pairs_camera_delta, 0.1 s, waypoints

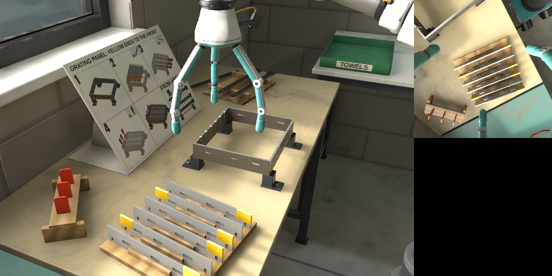R 19 -40 754, 0 87 49, 4 49 -87, 158, tips 0 -86 200, 74 43 200, -74 43 200. Base. Camera 569, 0 -87 -49

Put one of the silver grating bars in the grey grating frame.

position x=-2 y=+8 z=+5 rotation rx=-0.1 ry=-10.2 rz=-5.4 grip=-10 thumb thumb_x=+0 thumb_y=+6 thumb_z=+0 index index_x=-5 index_y=-3 index_z=+0 middle middle_x=+5 middle_y=-3 middle_z=+0 | base forward=+0 left=+0 turn_left=+0.0
